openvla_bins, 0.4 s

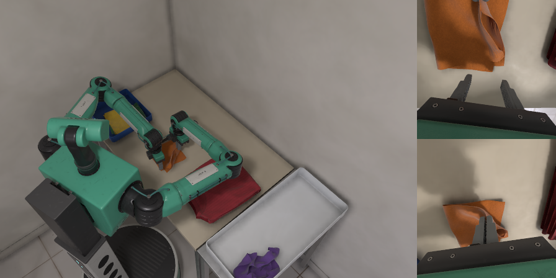R -159 43 1835, -9 67 74, 64 61 -47, 2. L -261 123 1782, 0 61 79, 50 69 -53, 60. Base. Camera 1543, 0 -61 -79

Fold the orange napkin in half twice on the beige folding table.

128 128 128 128 128 128 0 139 130 133 133 131 118 139 128 128 128
